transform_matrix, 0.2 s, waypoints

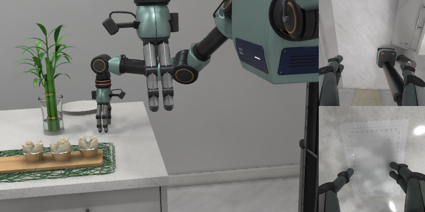R 520 -536 930, 1 1 -100, 21 98 1, 83, tips 0 -51 146, 12 49 147, -12 49 147. L 411 361 1249, 0 0 -100, 0 -100 0, 126, tips 0 75 145, 12 -74 147, -12 -74 147. Camera 485 1097 1415, -10 -96 -25, -99 12 -4
right matrix: -0.977 0.215 0.007 0.520 0.215 0.977 0.011 -0.536 -0.004 0.012 -1.000 0.930; gripper: 0.083; thumb: 0.000 -0.051 0.146; index: 0.012 0.049 0.147; middle: -0.012 0.049 0.147
left matrix: 1.000 0.000 -0.002 0.411 0.000 -1.000 0.000 0.361 -0.002 0.000 -1.000 1.249; gripper: 0.126; thumb: 0.000 0.075 0.145; index: 0.012 -0.074 0.147; middle: -0.012 -0.074 0.147

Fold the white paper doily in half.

right matrix: -0.977 0.214 0.007 0.520 0.214 0.977 0.011 -0.536 -0.005 0.012 -1.000 0.930; gripper: 0.087; thumb: 0.000 -0.053 0.145; index: 0.012 0.052 0.147; middle: -0.012 0.052 0.147
left matrix: 1.000 0.000 -0.001 0.411 0.000 -1.000 0.000 0.361 -0.001 0.000 -1.000 1.249
